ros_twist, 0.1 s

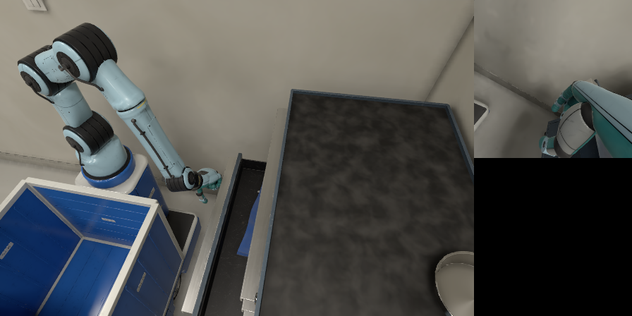R 259 -407 562, -5 -14 -99, 98 -18 -2, 37, tips 18 18 148, 18 93 149, 8 52 88, -11 48 79, -25 46 71. Camera -335 -696 1529, 62 17 -76, 22 -98 -4

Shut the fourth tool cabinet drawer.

twist: {linear: {x: -0.001, y: -0.177, z: -0.003}, angular: {x: -0.27, y: 0.07, z: -0.32}}
gripper: {position: 0.037}
thumb: {thumb_x: 0.000, thumb_y: 0.000, thumb_z: 0.000}
index: {index_x: 0.000, index_y: 0.000, index_z: 0.000}
middle: {middle_x: 0.000, middle_y: 0.000, middle_z: 0.000}
ring: {ring_x: 0.000, ring_y: 0.000, ring_z: 0.000}
little: {little_x: 0.000, little_y: 0.000, little_z: 0.000}
